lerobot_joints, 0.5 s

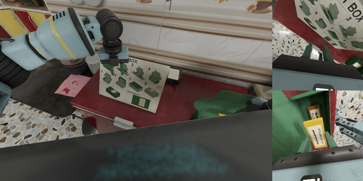R joints 87 117 -95 130 95 -66 126, 203 -477 164, 9 21 -97, -91 42 0, 50. L joints 101 14 -84 86 87 -96 68, 478 26 272, 7 2 -100, -5 -100 -2, 34. Torso joints 510. Base. Head -8 52. Camera 97 -11 606, 61 -9 -79, -14 -99 0
{"right_j1.pos": 87.3, "right_j2.pos": 116.5, "right_j3.pos": -95.4, "right_j4.pos": 130.1, "right_j5.pos": 94.7, "right_j6.pos": -66.5, "right_j7.pos": 125.5, "right_grip.pos": 45, "left_j1.pos": 101.3, "left_j2.pos": 13.9, "left_j3.pos": -84.1, "left_j4.pos": 85.8, "left_j5.pos": 87.4, "left_j6.pos": -96.3, "left_j7.pos": 68.4, "left_grip.pos": 31, "t1.pos": 510.2, "forward.pos": 0.0, "left.pos": 0.0, "turn_left.pos": 0.0, "pan.pos": -8.1, "tilt.pos": 52.1}

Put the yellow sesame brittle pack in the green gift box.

{"right_j1.pos": 82.7, "right_j2.pos": 108.0, "right_j3.pos": -110.8, "right_j4.pos": 123.3, "right_j5.pos": 85.0, "right_j6.pos": -48.7, "right_j7.pos": 127.1, "right_grip.pos": 42, "left_j1.pos": 101.0, "left_j2.pos": 13.9, "left_j3.pos": -84.2, "left_j4.pos": 85.6, "left_j5.pos": 87.4, "left_j6.pos": -96.2, "left_j7.pos": 68.2, "left_grip.pos": 31, "t1.pos": 511.2, "forward.pos": 0.0, "left.pos": 0.0, "turn_left.pos": 0.0, "pan.pos": -8.2, "tilt.pos": 52.1}
